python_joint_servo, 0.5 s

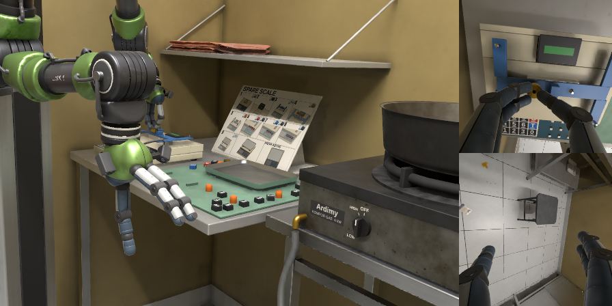R joints 35 -22 118 0 -100 0, 335 -398 148, 48 -34 -81, 66 -47 59, 126, tips 0 -75 146, 12 74 147, -12 74 147. L joints 97 31 49 26 -110 41, 61 725 112, 0 2 -100, 72 -69 -1, 6, tips 0 10 143, 12 -13 146, -12 -13 146. Torso joints 844. Base. Camera 498 -1076 423, -8 97 -21, 99 9 5
right.servo_j([0.608, -0.388, 2.057, 0.003, -1.742, 0.006])
right.gripper.move(0.126)
right.move_thumb(0.000, -0.075, 0.146)
right.move_index(0.012, 0.074, 0.147)
right.move_middle(-0.012, 0.074, 0.147)
left.servo_j([1.699, 0.536, 0.861, 0.448, -1.928, 0.713])
left.gripper.move(0.006)
left.move_thumb(0.000, 0.010, 0.143)
left.move_index(0.012, -0.013, 0.146)
left.move_middle(-0.012, -0.013, 0.146)
torso.move(0.844)
base.move(0.000, 0.000, 0.000)

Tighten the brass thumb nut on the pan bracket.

right.servo_j([0.611, -0.387, 2.056, 0.003, -1.743, 0.004])
left.servo_j([1.738, 0.413, 1.078, 0.660, -1.726, 1.239])
left.gripper.move(0.018)
left.move_thumb(0.000, 0.017, 0.145)
left.move_index(0.012, -0.017, 0.147)
left.move_middle(-0.012, -0.018, 0.147)
